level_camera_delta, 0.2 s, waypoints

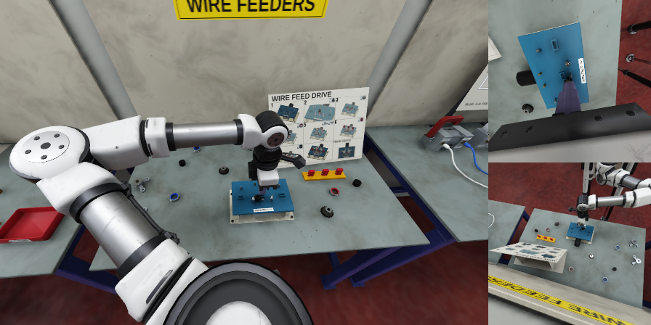R 56 467 326, 0 100 0, 11 0 -99, 0. Base. Head -4 47. Camera 596, 0 73 69, 100 0 0

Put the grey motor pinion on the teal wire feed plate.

R498502500502498494534 B500500500
